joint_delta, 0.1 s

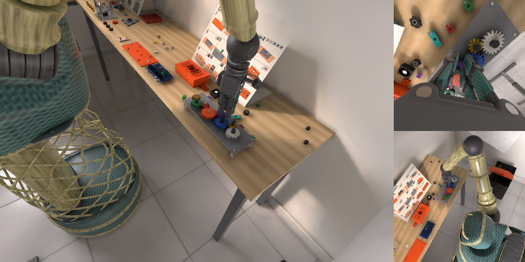R joints 155 20 -18 126 -22 -25 62, 540 -449 101, 0 0 -100, -92 -39 1, 15. Torso joints 563. Base. Camera 128 -789 568, 42 50 -75, 81 -58 7

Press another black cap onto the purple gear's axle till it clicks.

R492501500500500509500485 B500500500
